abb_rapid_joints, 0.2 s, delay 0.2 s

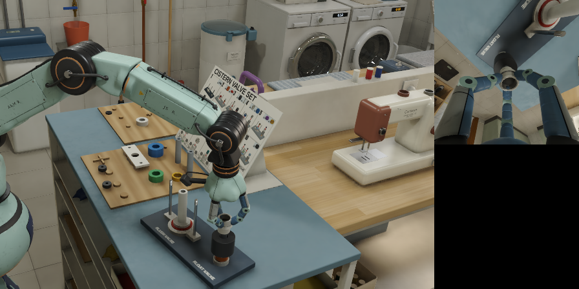R joints 42 44 63 12 69 -76, 488 -398 154, 10 8 -99, 86 50 12, 24, tips 0 -16 144, 20 11 147, -17 11 146. Torso joints 301. Base. Camera -4 -1266 902, 41 78 -48, 90 -43 6
MoveAbsJ [42.1,43.7,62.8,12.1,68.7,-76.4], vmax, fine, tool0;
g_MoveTo 23.6;
Set_thumb [0.0,-15.7,143.8];
Set_index [20.3,11.5,146.6];
Set_middle [-16.8,11.4,145.8];
Set_torso [300.5];
Set_base [0.0,0.0,0.0];

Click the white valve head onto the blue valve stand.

MoveAbsJ [41.9,45.3,62.6,12.0,67.3,-76.4], vmax, fine, tool0;
g_MoveTo 8.5;
Set_thumb [0.0,4.6,132.4];
Set_index [-10.2,-6.5,125.5];
Set_middle [11.2,-6.6,125.2];
Set_torso [299.7];
Set_base [0.0,0.2,0.0];
